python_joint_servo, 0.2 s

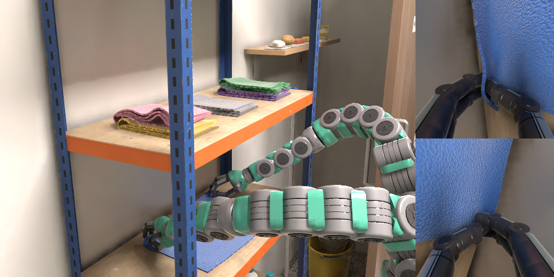R joints 6 9 24 27 136 2 155, 779 -351 985, 86 13 -50, 45 28 85, 0, tips 0 0 143, 12 -5 143, -12 6 147. L joints -40 10 35 18 -15 4 -51, 854 43 984, 74 -44 -50, -43 26 -87, 0, tips 0 7 146, 12 -3 147, -12 -7 148. Camera 245 1157 1671, 33 -90 -28, -94 -34 -1
right.servo_j([0.103, 0.153, 0.426, 0.471, 2.373, 0.043, 2.711])
right.gripper.move(0.000)
right.move_thumb(0.000, 0.000, 0.143)
right.move_index(0.012, -0.005, 0.143)
right.move_middle(-0.012, 0.006, 0.147)
left.servo_j([-0.701, 0.178, 0.609, 0.315, -0.258, 0.062, -0.887])
left.gripper.move(0.000)
left.move_thumb(0.000, 0.007, 0.146)
left.move_index(0.012, -0.003, 0.147)
left.move_middle(-0.012, -0.007, 0.148)

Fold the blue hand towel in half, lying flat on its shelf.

right.servo_j([0.129, 0.145, 0.420, 0.481, 2.374, 0.042, 2.706])
right.move_thumb(0.000, 0.025, 0.125)
right.move_index(0.012, -0.023, 0.131)
right.move_middle(-0.012, -0.021, 0.132)
left.servo_j([-0.664, 0.175, 0.591, 0.327, -0.261, 0.058, -0.865])
left.move_thumb(0.000, -0.026, 0.123)
left.move_index(0.012, 0.023, 0.131)
left.move_middle(-0.012, 0.021, 0.131)
